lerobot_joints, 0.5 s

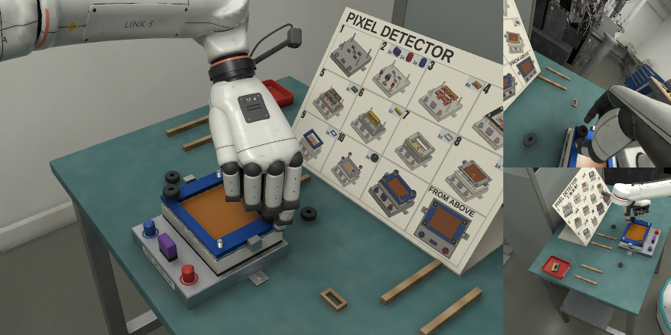R joints 2 13 92 -70 113 83, 543 -147 99, 0 0 -100, -47 -88 0, 22, tips 21 36 177, 22 97 179, 9 61 101, -15 58 90, -31 57 82. Torso joints 355. Base. Camera 68 -517 611, 61 52 -59, 64 -77 -2
{"j1.pos": 2.1, "j2.pos": 13.2, "j3.pos": 92.1, "j4.pos": -69.8, "j5.pos": 112.8, "j6.pos": 82.8, "grip.pos": 16, "thumb_x.pos": 21.1, "thumb_y.pos": 36.0, "thumb_z.pos": 176.6, "index_x.pos": 21.7, "index_y.pos": 97.3, "index_z.pos": 178.7, "middle_x.pos": 9.1, "middle_y.pos": 61.1, "middle_z.pos": 100.7, "ring_x.pos": -14.5, "ring_y.pos": 58.2, "ring_z.pos": 89.7, "little_x.pos": -30.6, "little_y.pos": 56.5, "little_z.pos": 81.7, "t1.pos": 354.9, "forward.pos": 0.0, "left.pos": 0.0, "turn_left.pos": 0.0}

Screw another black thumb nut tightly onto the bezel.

{"j1.pos": 4.7, "j2.pos": -5.7, "j3.pos": 113.8, "j4.pos": -57.0, "j5.pos": 67.9, "j6.pos": 58.5, "grip.pos": 16, "thumb_x.pos": 21.2, "thumb_y.pos": 36.1, "thumb_z.pos": 176.6, "index_x.pos": 21.0, "index_y.pos": 97.5, "index_z.pos": 178.3, "middle_x.pos": 9.2, "middle_y.pos": 61.9, "middle_z.pos": 105.3, "ring_x.pos": -14.5, "ring_y.pos": 57.2, "ring_z.pos": 93.5, "little_x.pos": -30.5, "little_y.pos": 55.6, "little_z.pos": 84.3, "t1.pos": 354.8, "forward.pos": 0.1, "left.pos": 0.1, "turn_left.pos": 0.0}
